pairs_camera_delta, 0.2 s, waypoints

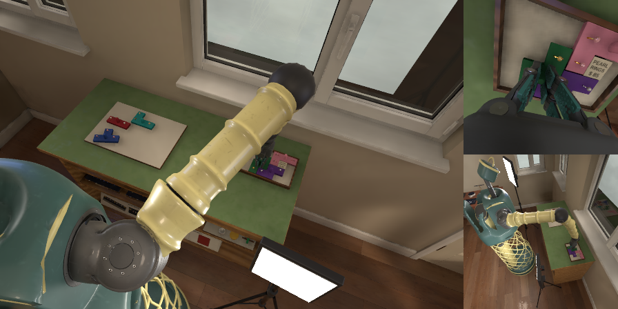R 137 33 1395, -5 57 82, 93 34 -17, 12. Base. Camera 1200, 6 -57 -82

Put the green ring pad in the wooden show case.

position x=+0 y=+0 z=+0 rotation rx=-0.1 ry=+0.0 rz=+0.0 grip=+17 | base forward=+0 left=+0 turn_left=+0.0
